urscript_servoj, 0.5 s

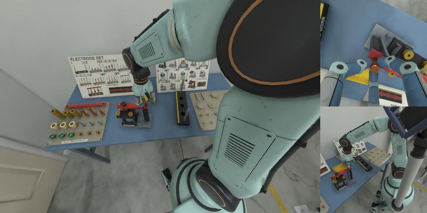R joints -16 5 111 -2 56 -46, 391 111 1072, 1 0 -100, 45 89 1, 12, tips 0 -12 145, 13 8 146, -13 8 146. Torso joints 280. Base. Head -24 54. Camera 39 180 1520, 53 -24 -81, -41 -91 0
servoj([-0.2790, 0.0934, 1.9361, -0.0403, 0.9777, -0.8076])
rq_move(233)
set_thumb([0.000, -0.012, 0.145])
set_index([0.013, 0.008, 0.146])
set_middle([-0.013, 0.008, 0.146])
set_torso([0.280])
set_base([0.000, 0.000, 0.0000])
set_head([-0.4195, 0.9485])

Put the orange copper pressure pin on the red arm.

servoj([-0.2807, 0.1040, 1.9495, -0.0416, 0.9534, -0.8044])
rq_move(254)
set_thumb([0.000, -0.004, 0.141])
set_index([-0.002, 0.003, 0.138])
set_middle([0.002, 0.000, 0.138])
set_base([0.000, 0.000, -0.0004])
